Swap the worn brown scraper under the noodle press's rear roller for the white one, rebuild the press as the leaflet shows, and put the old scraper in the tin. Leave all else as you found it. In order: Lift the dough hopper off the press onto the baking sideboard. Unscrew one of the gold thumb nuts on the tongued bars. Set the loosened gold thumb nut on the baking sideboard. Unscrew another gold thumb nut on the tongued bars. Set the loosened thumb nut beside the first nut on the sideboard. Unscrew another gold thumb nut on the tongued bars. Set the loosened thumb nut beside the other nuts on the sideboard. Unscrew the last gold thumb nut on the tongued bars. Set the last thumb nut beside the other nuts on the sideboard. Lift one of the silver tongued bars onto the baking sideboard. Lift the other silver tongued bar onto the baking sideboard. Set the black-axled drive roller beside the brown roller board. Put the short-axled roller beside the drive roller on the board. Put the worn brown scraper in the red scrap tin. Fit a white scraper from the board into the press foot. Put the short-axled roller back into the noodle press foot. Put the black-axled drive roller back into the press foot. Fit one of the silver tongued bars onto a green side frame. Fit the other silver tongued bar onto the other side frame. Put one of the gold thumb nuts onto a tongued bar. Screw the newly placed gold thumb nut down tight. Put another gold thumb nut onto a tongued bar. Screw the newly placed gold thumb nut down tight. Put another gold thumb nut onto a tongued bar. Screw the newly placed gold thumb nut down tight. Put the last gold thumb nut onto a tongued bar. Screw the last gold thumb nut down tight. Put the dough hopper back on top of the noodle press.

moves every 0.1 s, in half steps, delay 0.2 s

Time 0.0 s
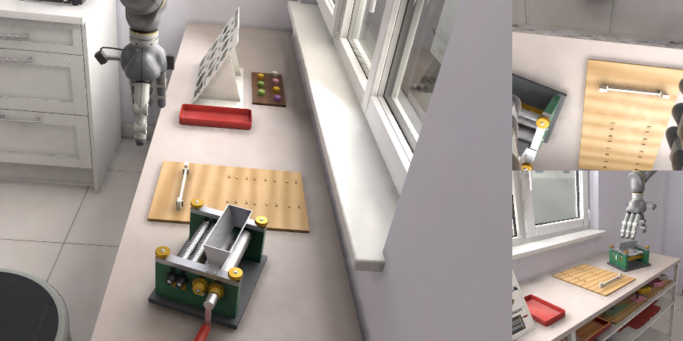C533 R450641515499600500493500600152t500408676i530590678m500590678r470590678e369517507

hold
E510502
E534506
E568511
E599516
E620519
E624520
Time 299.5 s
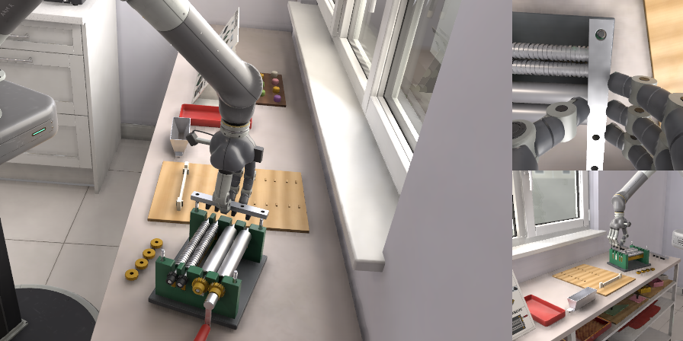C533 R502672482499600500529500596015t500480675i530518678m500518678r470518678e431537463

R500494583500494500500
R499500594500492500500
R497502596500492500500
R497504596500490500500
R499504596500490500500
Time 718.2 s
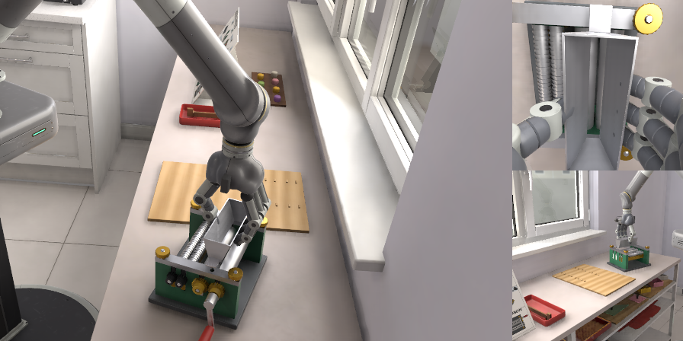C533 R504670459500600501596500471043t500464676i530530678m500530678r470529678e431536476

R500504500
R498504501
R498506501t500513497i500492499m500492499r500491498
R498506501
R501506502
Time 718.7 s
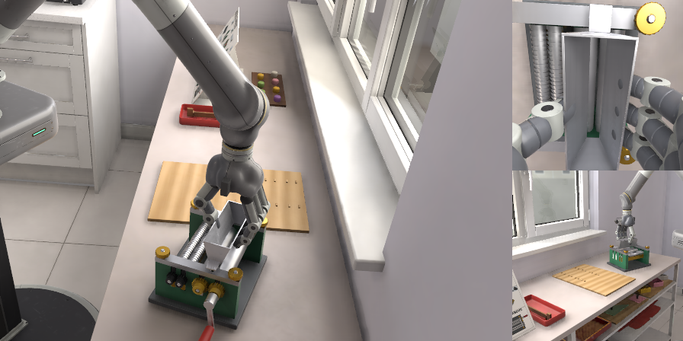C533 R504671459500600501596500471039t500466675i530528677m500528677r470528678e432537475

R499506502
R499506502
R499506502
R501498502
hold
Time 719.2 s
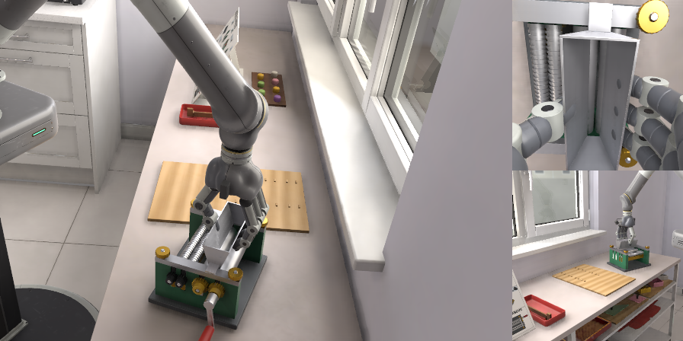C533 R504673459500600501596500471038t500466675i530527678m500527678r470527678e433537475

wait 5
R499500502
R498502501
hold
hold
hold
R498502501
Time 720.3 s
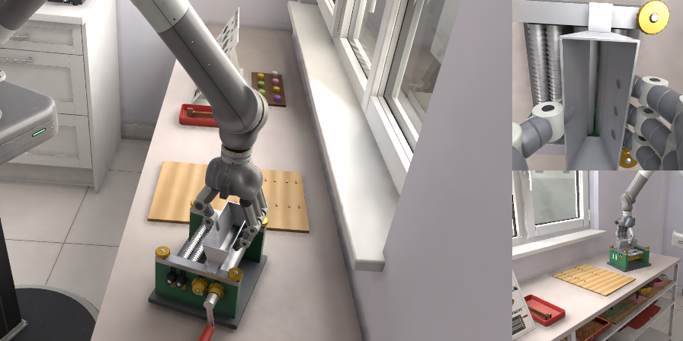C533 R504673459500600501596500471038t500466675i530527678m500527678r470527678e433537475

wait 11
R499502498
hold
hold
R498502499
hold
hold
R499502498
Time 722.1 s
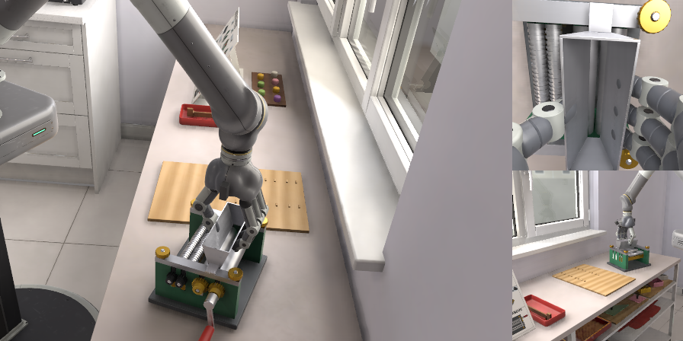C533 R504673458500600501596500471038t500466675i530527678m500527678r470527678e433537475

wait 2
R498500499
R498502499
hold
R499502498
hold
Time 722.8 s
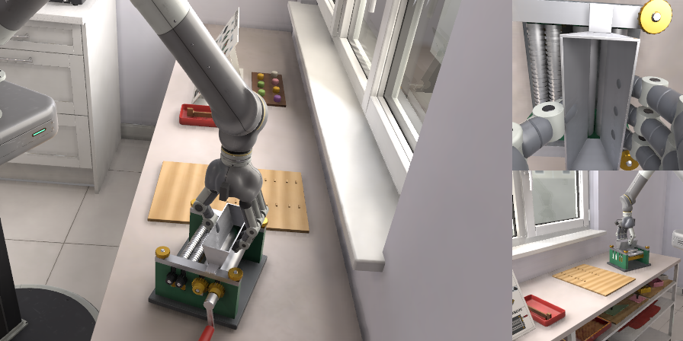C533 R504674459500600501596500471037t500467675i530527678m500527678r470527678e433538475

hold
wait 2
R499502498
hold
hold
R499500498
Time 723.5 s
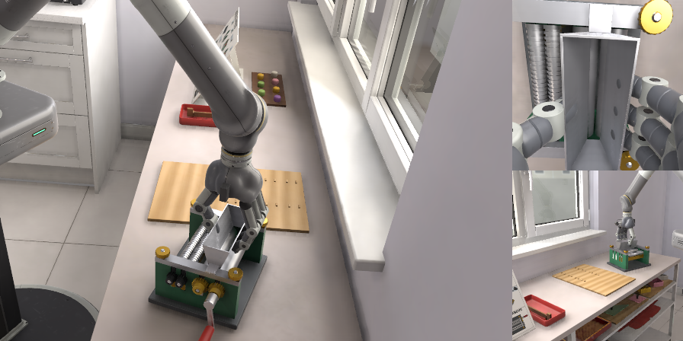C533 R504674459500600501596500471037t500467675i530527678m500527678r470527678e433538475

R499502498
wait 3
R499502498
hold
Rt500513496i500492497m500491497r500492498
hold
hold
Rt500509498i500495499m500495499r500495499
Rt500502500i500499500m500499500r500499500
Rt500499500i500501500m500501500r500501500
Rt500498500i500502500m500503500r500503500
Rt500497500i500504500m500504500r500504500
Rt500495500i500507500m500507500r500507500
Rt500486500i500516500m500515500r500516500
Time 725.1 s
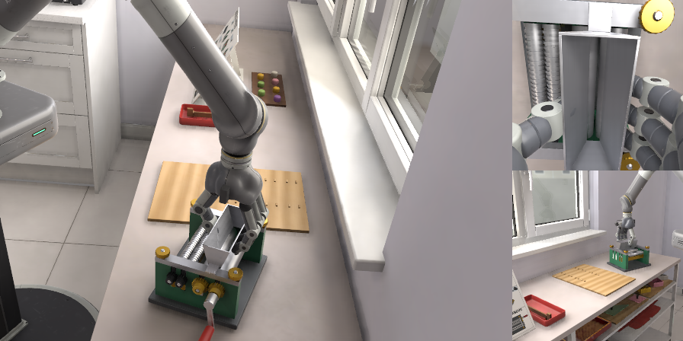C533 R504675458500600501596500471041t500465676i530529678m500529678r470529678e434538475

Rt500480500i500522500m500522500r500522500
Rt500485500
hold
Ri500504500
hold
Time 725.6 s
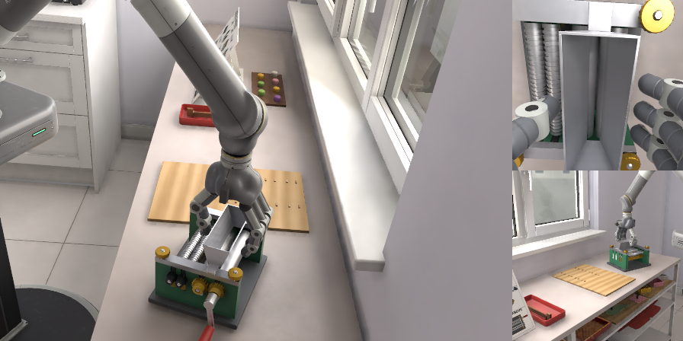C533 R504675458500600501596500471081t500447676i530551678m500551678r470551678e434538475

Rt500499500
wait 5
R500492500
R498482501
R498466501
R498454501
R500446500
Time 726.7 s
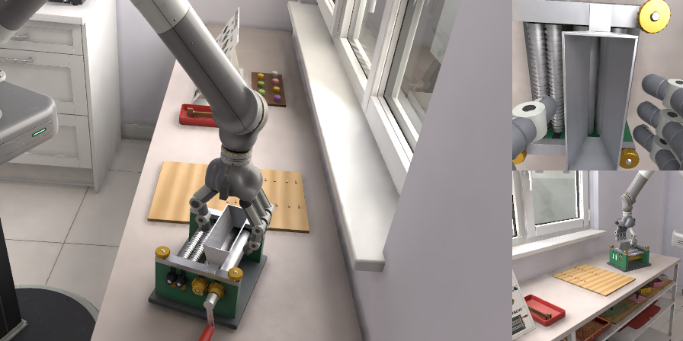C533 R504671458500600501596500471083t500446676i530552678m500552678r470552678e432536475

R499446498
R499448498
R496450499
R486450502
R474452505
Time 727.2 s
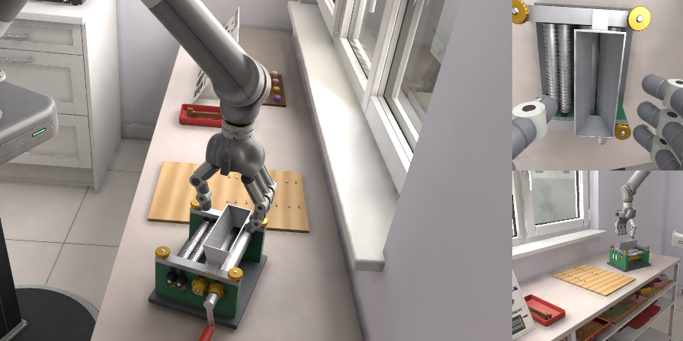C533 R503656458500600501596500471083t500446676i530552678m500552678r470552678e424530476

R464456506
R460458507
R458462505
R456464506
R456468506
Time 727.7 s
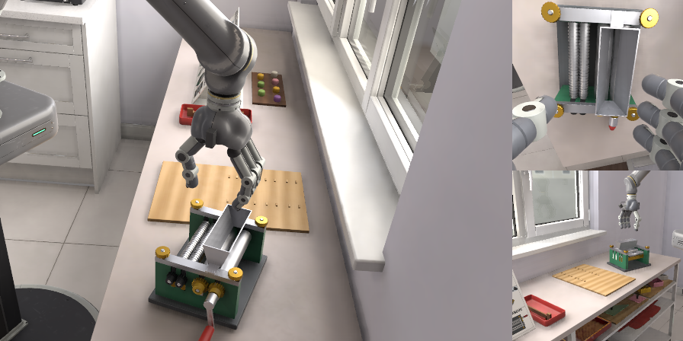C533 R494644460501600500596500471083t500446676i530552678m500552678r470552678e412522477

R456472506
R454474504
R454476504
R464484504
R478492502
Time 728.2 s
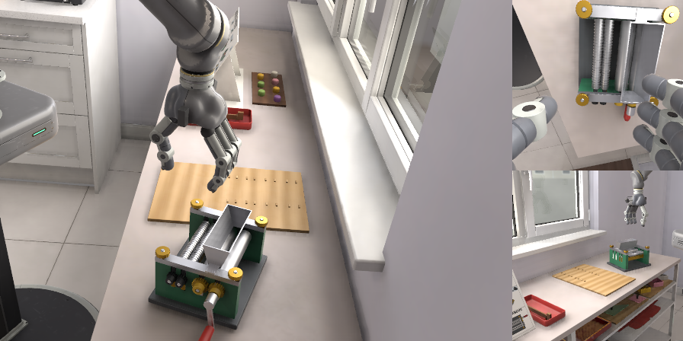C533 R481636461501600501596500471083t500446676i530552678m500552678r470552678e398515478

R490498501
hold
hold
hold
hold
